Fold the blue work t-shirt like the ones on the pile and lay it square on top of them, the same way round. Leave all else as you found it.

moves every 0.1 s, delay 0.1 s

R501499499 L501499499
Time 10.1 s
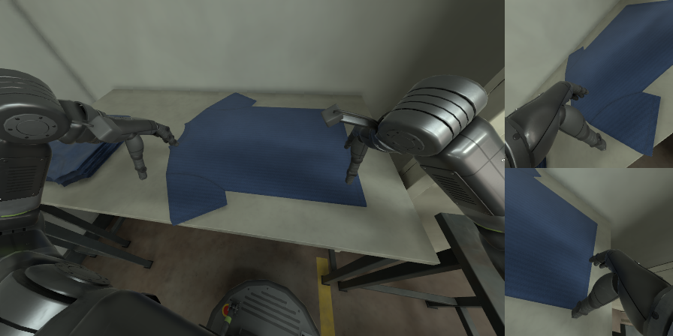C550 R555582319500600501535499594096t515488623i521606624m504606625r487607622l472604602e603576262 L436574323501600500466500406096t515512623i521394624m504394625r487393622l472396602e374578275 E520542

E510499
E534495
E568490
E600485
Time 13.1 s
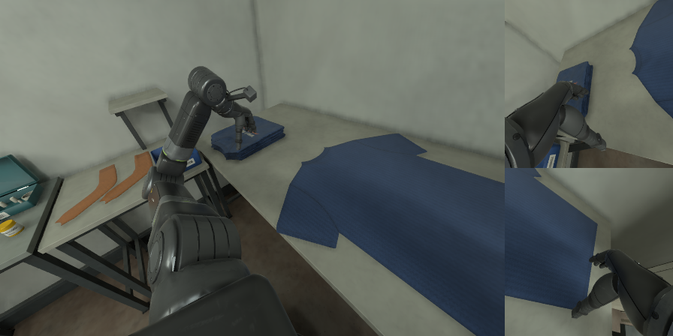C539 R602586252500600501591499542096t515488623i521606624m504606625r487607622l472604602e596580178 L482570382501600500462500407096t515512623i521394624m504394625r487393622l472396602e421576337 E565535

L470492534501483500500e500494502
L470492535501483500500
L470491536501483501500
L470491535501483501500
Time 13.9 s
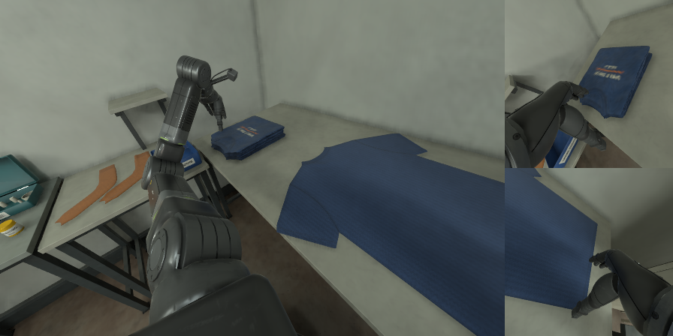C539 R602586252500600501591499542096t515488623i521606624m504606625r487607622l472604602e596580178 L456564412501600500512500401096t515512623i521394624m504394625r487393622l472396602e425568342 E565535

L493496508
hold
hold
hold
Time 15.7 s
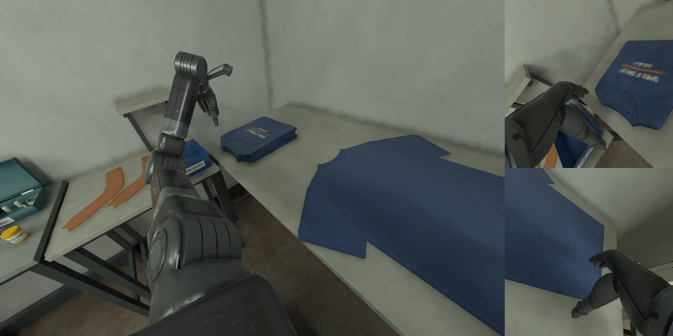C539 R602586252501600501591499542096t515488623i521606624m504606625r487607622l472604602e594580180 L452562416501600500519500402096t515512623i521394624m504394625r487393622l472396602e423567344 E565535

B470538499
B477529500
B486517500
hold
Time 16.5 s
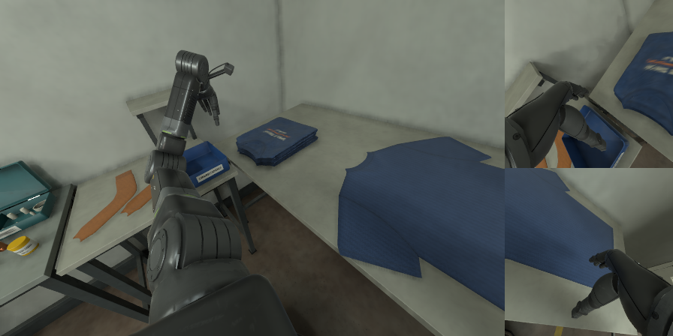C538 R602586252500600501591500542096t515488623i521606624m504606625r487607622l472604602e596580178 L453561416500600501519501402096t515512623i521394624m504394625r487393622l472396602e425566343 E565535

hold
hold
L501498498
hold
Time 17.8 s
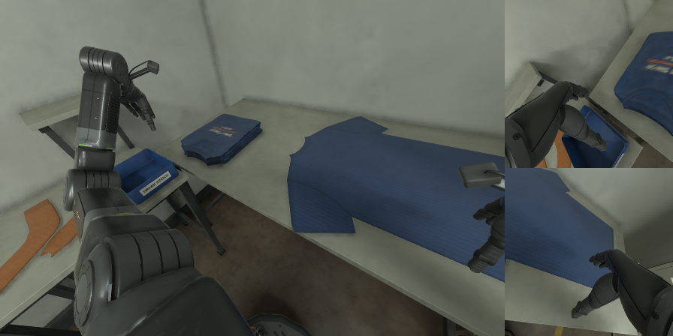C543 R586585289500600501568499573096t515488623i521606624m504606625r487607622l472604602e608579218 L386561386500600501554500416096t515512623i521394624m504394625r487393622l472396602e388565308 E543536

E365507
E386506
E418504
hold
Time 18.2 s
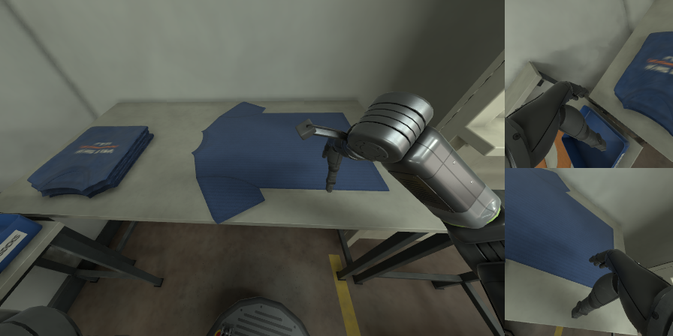C547 R541583326500600501520499598096t515488623i521606624m504606625r487607622l472604602e597578277 L320559304500600501590500456096t515512623i521394624m504394625r487393622l472396602e362564239 E511538

hold
hold
hold
hold
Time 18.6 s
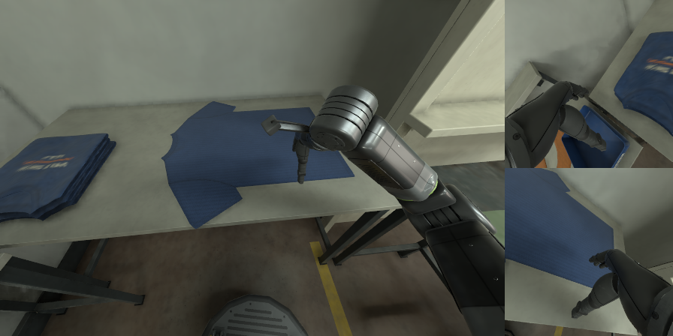C548 R530583330500600501509499600096t515488623i521606624m504606625r487607622l472604602e591577288 L313559284500600501594500467096t515512623i521394624m504394625r487393622l472396602e362564224 E505538

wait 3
L502499500
L502500501
L504502502501500499500
L505505503501500498500
L506507505501500498500e501506501
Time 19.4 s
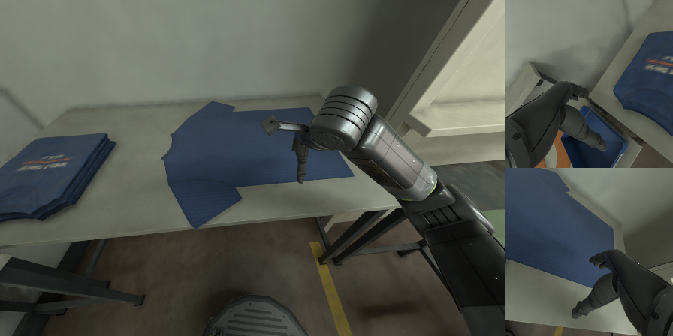C548 R530583330500600501509499600096t515488623i521606624m504606625r487607622l472604602e591577288 L314560284500600501594500467096t515512623i521394624m504394625r487393622l472396602e362564223 E505538

L507508507501500498500e501508504
L509509509502500497500e501508505
L511512510502500496500e501508505
L513513512502500496500e502510503
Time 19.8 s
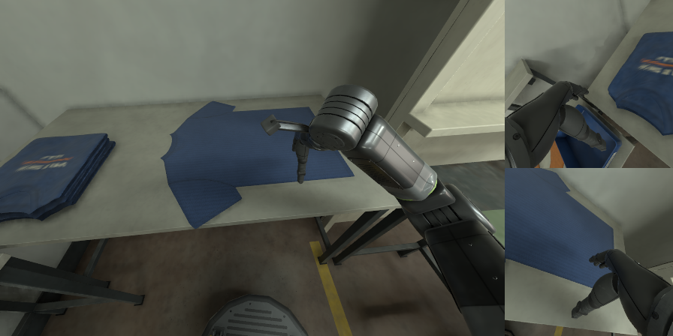C548 R530583330500600501509499600096t515488623i521606624m504606625r487607622l472604602e591577288 L316563287503600503594498467096t515512623i521394624m504394625r487393622l472396602e362566224 E505538

L516515514502500495500e502511505
L519515517503501495500e502511507
L521516519503501494500e502511509
L523517522503501494500e503513510
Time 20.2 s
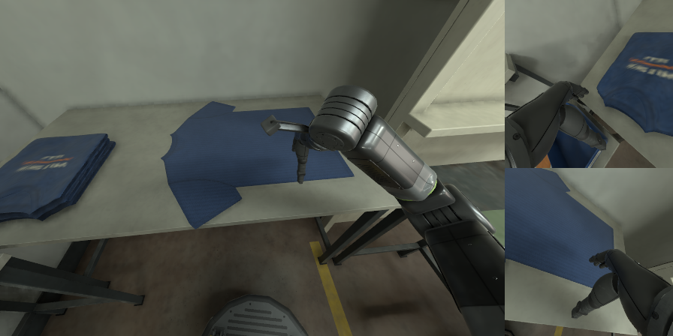C548 R530583330500600501509499600096t515488623i521606624m504606625r487607622l472604602e591577288 L322570293510599505594493466096t515512623i521394624m504394625r487393622l472396602e363570227 E505538

L526517523503502494500e503513511
L530516526503503494500e504513513
L533516528503503493500e504512515
L537515530503503493500e505512517
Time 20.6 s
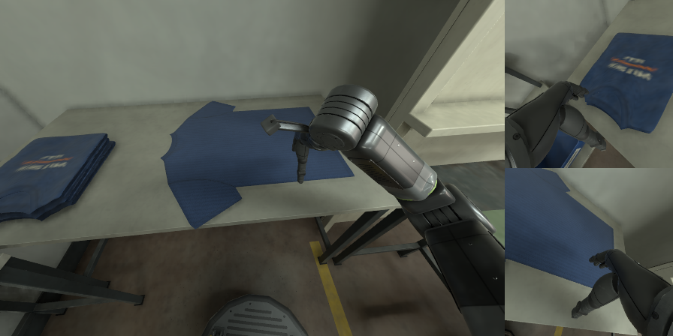C548 R530583330500600501509499600096t515488623i521606624m504606625r487607622l472604602e591577288 L332577302518598509592486463096t515512623i521394624m504394625r487393622l472396602e364575231 E505538

L541513531503504493500e505512519
L545510532503505493500e506511521
L548508532503505493500e507512523
L551505532504506493500e507509524
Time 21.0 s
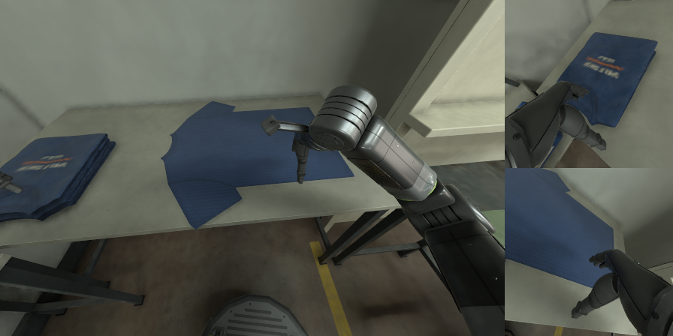C548 R530583330500600501509499600096t515488623i521606624m504606625r487607622l472604602e591577288 L348583315528596511588479458096t515512623i521394624m504394625r487393622l472396602e366579238 E505538

L555503532504506493500e508507526
L559500531503507494500e508505528
L562498529502508494500e510504530
L564497526502510495500e510502530
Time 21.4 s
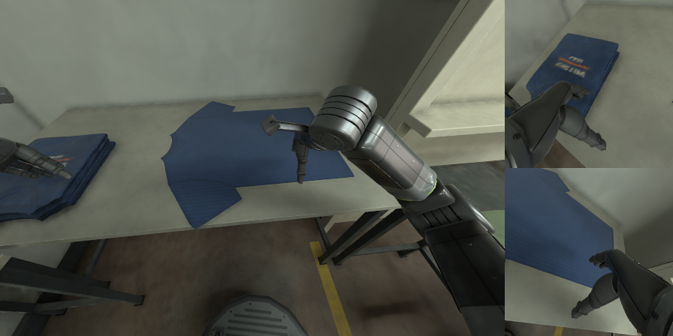C548 R530583330500600501509499600096t515488623i521606624m504606625r487607622l472604602e591577288 L369585328537592512583474450096t515512623i521394624m504394625r487393622l472396602e369582248 E505538

L566494523502510495500e511499530
L567493520501511496500e511497531
L568490517501511497500e512494532
L566489512501511499500e512491531
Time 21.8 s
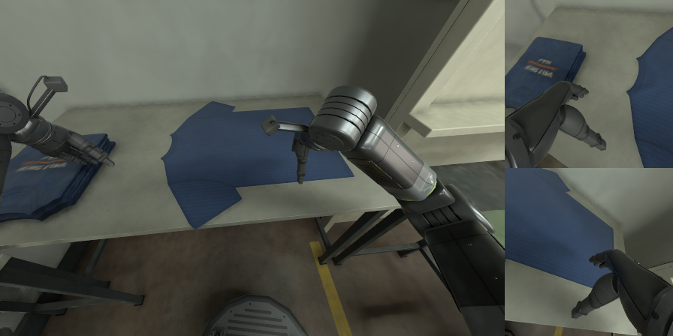C548 R530583330500600501509499600096t515488623i521606624m504606625r487607622l472604602e591577288 L395583338543590507574470439096t515512623i521394624m504394625r487393622l472396602e373582260 E505538

L565488508501511500500e512487530
L561487504501510501500e512484529
L558487500501510502500e512481528
L554487497501509504500e512479526
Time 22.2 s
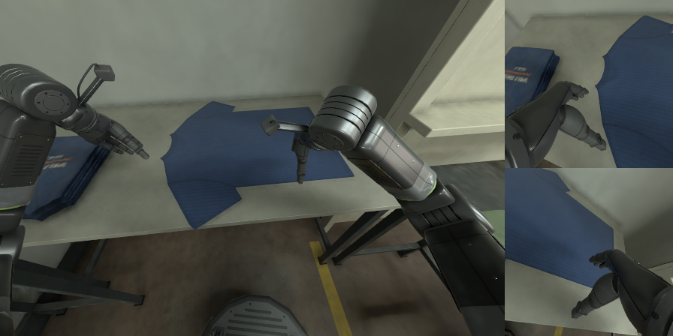C548 R529583330500600501509499600096t515488623i521606624m504606625r487607622l472604602e590577288 L420579341544590502564470429096t515512623i521394624m504394625r487393622l472396602e378577272 E505538

L550489494500509505500e512476524
L545489492500508506500e511474521
L540491490501507507500e511473519
L534492488501505507500e510473517
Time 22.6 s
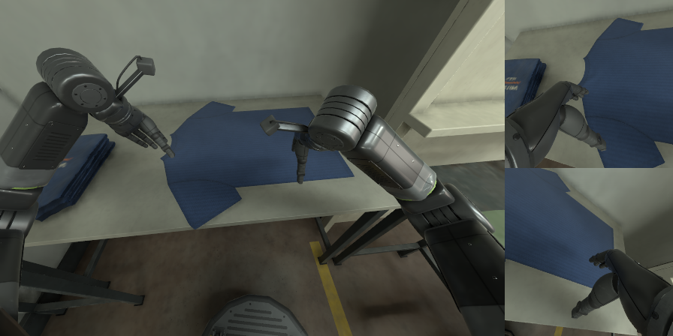C548 R529583330500600501509499600096t515488623i521606624m504606625r487607622l472604602e590577288 L441575339536593497556475421096t515512623i521394624m504394625r487393622l472396602e384565284 E505538

L529493488501505508500e510472515
L524494488501504508500e509472512
L520495488501503509500e509472510
L516497488501502508500e508472507
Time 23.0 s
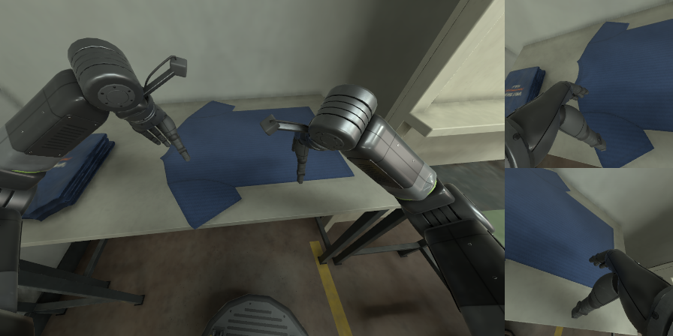C548 R529583330500600501509499600096t515488623i521606624m504606625r487607622l472604602e590577288 L451573335526596496554482418096t515512623i521394624m504394625r487393622l472396602e386556288 E505538

L512497489501501508500e508474506
L509497490501501508500e506475504
L505497491501500508500e507476503
L503497492502500508500e506479502
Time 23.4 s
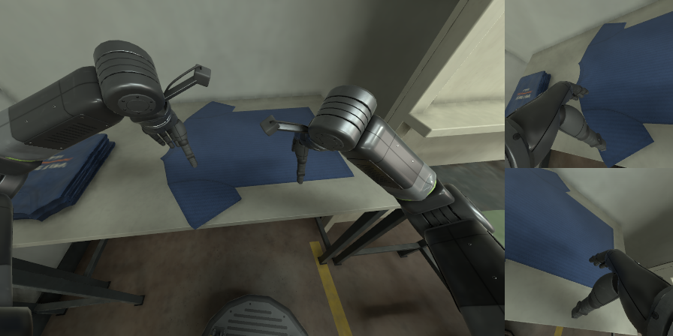C548 R529583330500600501509499600096t515488623i521606624m504606625r487607622l472604602e590577288 L455573331514599498554490417096t515512623i521394624m504394625r487393622l472396602e390544291 E505538

L502498493501499507500e505480501
L501499494501499506500e505484501
L500498495501499505500e504485500
L499498495501499504500e503487499
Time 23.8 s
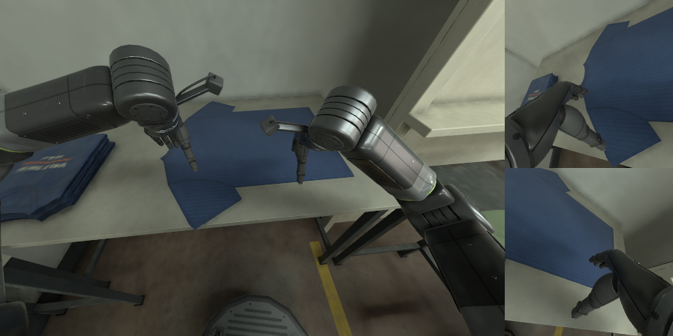C548 R529583330500600501509499600096t515488623i521606624m504606625r487607622l472604602e590577288 L455572329506600499556496417096t515512623i521394624m504394625r487393622l472396602e391538291 E505538

L499498496501499503500e502491499
L499498496501499503500e502494500
Le501496500
hold
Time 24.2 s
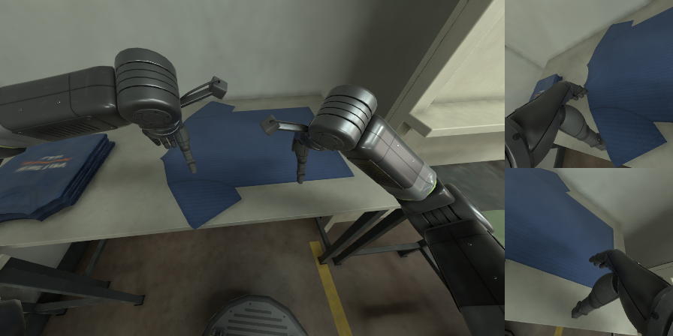C548 R529583330500600501509499600096t515488623i521606624m504606625r487607622l472604602e590577288 L455572328501600501557500418096t515512623i521394624m504394625r487393622l472396602e392534291 E505538

hold
hold
hold
hold
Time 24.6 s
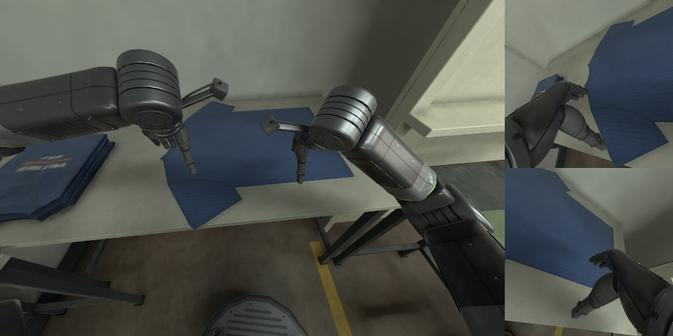C548 R529583330500600501509499600096t515488623i521606624m504606625r487607622l472604602e590577288 L455572328500600501557501418096t515512623i521394624m504394625r487393622l472396602e392534290 E505538

hold
hold
L500500498
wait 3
R506501501t500501500r500498500l500499501 L501502497t500499500r500502500l500501501
R512503504500499500500t500508502i500496501m500498500r500494500l500496502e516496493 L502506495t500492502i500504501m500502500r500506500l500504502e500496499
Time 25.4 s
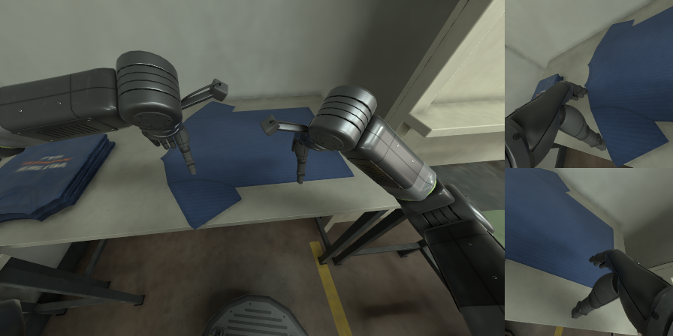C548 R529583330500600501509499600096t515488623i521606624m504606625r487607622l472604602e590577287 L454572327500600501557501418096t515512623i521394624m504394625r487393622l472396602e392534290 E505538

R522507508500497500500t500501501i500498501r500498500l500499501e529490487 L503512491t500499501i500502501r500502500l500501501e500493498
R529510512500496500500t500505501i500494501m500493500r500495500l500497502e537486481 L505515488t500495501i500506501m500507500r500505500l500504502e500491497
R538514515500496500500t500505500i500494500m500489500r500495500l500494503e538493475 L505521485t500495500i500506500m500511500r500505500l500506503e501490498
R543516517501495500500t500508500i500492500m500488500r500493500e534501471 L505525483t500492500i500508500m500512500r500507500e503488498
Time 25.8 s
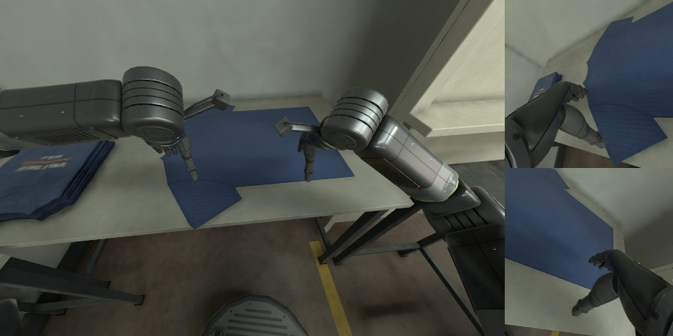C548 R538587334500600500505500600093t515492624i521600626m504601625r488601622l472601604e603573281 L456578324500600501557501418093t515508624i521400626m504399625r488399622l472400604e392530289 E505538

R546518518501494501500t500510500i500490500m500488500r500490500l501492503e531506470 L505530481t500490500i500510500m500512500r500510500l500506503e506488500
R548517518501494501500i500488500m500494500r500488500l501493503e528505470 L506530480i500512500m500506500r500512500l501507503e508494504
R549517519500495500500t500506499i500488500m500492500r500488500l500491502e524503473 L506529480t500494499i500512500m500508500r500512500l501508502e509502508
R547516519500495500500t500509500i500489500m500493500r500488500l500491501 L506527481t500491500i500511500m500507500r500512500l500511501
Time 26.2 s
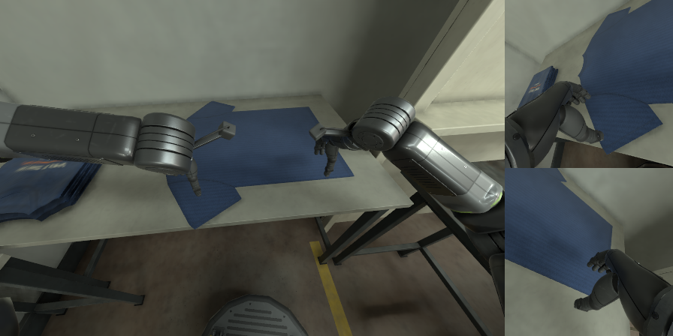C548 R554593340499600501498499600070t515503625i521589626m504589625r488590622l473592608e612575272 L457588318500600501557501418071t515497625i521411626m504411625r488410622l472407608e394527290 E505538

R541515518500495500500t500511500i500495500m500489500r500495500l500489500 L505524483t500489500i500505500m500511500r500506500l500511500
R534512515501496500500t500510500i500495500m500495500r500495500l500495500 L504520486t500490500i500505500m500505500r500505500l500504500
R524508511501497500500t500508500i500495500m500495500r500495500l500495500 L503514490t500492500i500505500m500505500r500505500l500505500
R516505506501498500500t500503500m500496500l500497500 L502510493t500497500m500504500
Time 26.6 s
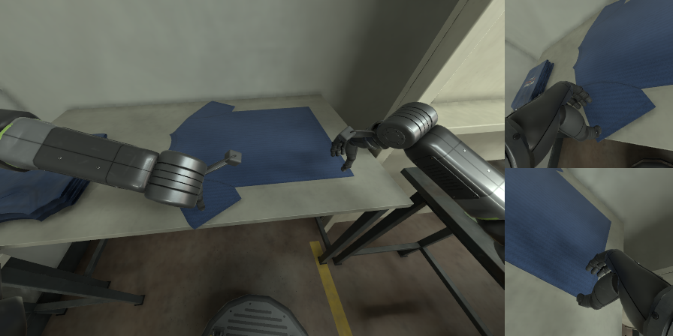C548 R571599348499600501491499600048t515515625i521578626m504579625r488579622l473580609e618576263 L459599311500600501557501418048t515485625i521422626m504421625r488421622l473419609e398532294 E505538

R508501503t500503500 L500505496t500497500
Rt500508498i500495499m500497499 Lt500492498i500505499m500503499
Rt500501500i500499500m500499500 Lt500499500i500501500m500501500
Ri500501500 L500499499i500499500
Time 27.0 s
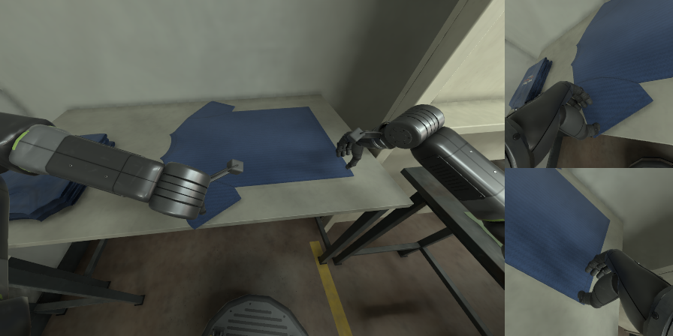C548 R575601350499600501490499599037t515522624i521572625m504574625r488575622l473577609e618576263 L460601310500600501557501418037t515478624i521428625m504426625r488425622l472423609e399533295 E505538

R499499499 Lt500503501
Rt500499500
hold
R498498498
hold
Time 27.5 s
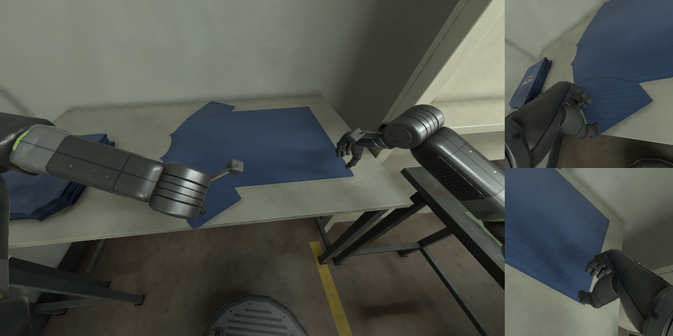C548 R575601350499600501490499599040t515519624i521574625m504574625r488575622l473577609e619576263 L460601310500600501557501418040t515481625i521426625m504426625r488425622l472423609e399533295 E505538

hold
hold
R501506500 L498506501
R502514501 L496514503
